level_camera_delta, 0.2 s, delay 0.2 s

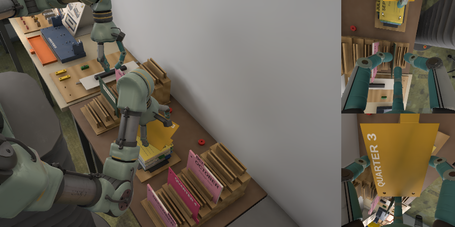R -32 705 609, 13 95 29, -89 24 -38, 119, tips 0 -65 147, 58 36 146, -60 35 147. L -174 598 775, 8 96 -28, -30 -25 -92, 28, tips 0 22 146, 19 -11 147, -19 -11 146. Base. Camera 870, 4 73 68, 100 -5 0

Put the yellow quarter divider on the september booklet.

R508543483474534519485t500507501i496495501m500500500 L468514517528531504501t500500501i501499500m500500500 B500500500
